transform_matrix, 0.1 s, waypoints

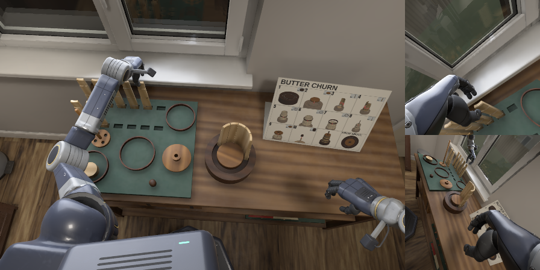R 404 -340 352, 0 0 -100, 57 82 0, 32, tips 15 23 124, 24 70 126, 6 70 125, -10 40 66, -22 38 59. L 620 430 243, 0 0 -100, -95 -32 1, 32, tips 15 -23 125, 23 -70 125, 6 -70 125, -10 -40 66, -21 -39 60. Base. Camera 123 -34 1195, 36 14 -92, 38 -93 0
right matrix: -0.819 0.574 -0.004 0.404 0.574 0.819 -0.001 -0.340 0.003 -0.003 -1.000 0.352; gripper: 0.032; thumb: 0.015 0.023 0.124; index: 0.024 0.070 0.126; middle: 0.006 0.070 0.125; ring: -0.010 0.040 0.066; little: -0.022 0.038 0.059
left matrix: 0.319 -0.948 -0.005 0.620 -0.948 -0.319 -0.001 0.430 -0.001 0.005 -1.000 0.243; gripper: 0.032; thumb: 0.015 -0.023 0.125; index: 0.023 -0.070 0.125; middle: 0.006 -0.070 0.125; ring: -0.010 -0.040 0.066; little: -0.021 -0.039 0.060
base: 0.000 0.000 0.000

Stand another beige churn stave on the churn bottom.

right matrix: -0.819 0.574 -0.005 0.404 0.574 0.819 -0.001 -0.340 0.003 -0.003 -1.000 0.352; index: 0.023 0.071 0.126; ring: -0.010 0.041 0.066; little: -0.021 0.038 0.060
left matrix: 0.312 -0.950 -0.007 0.621 -0.950 -0.312 0.001 0.429 -0.003 0.007 -1.000 0.210; thumb: 0.015 -0.022 0.125; index: 0.023 -0.071 0.126; little: -0.022 -0.040 0.059
base: 0.000 0.000 -0.001
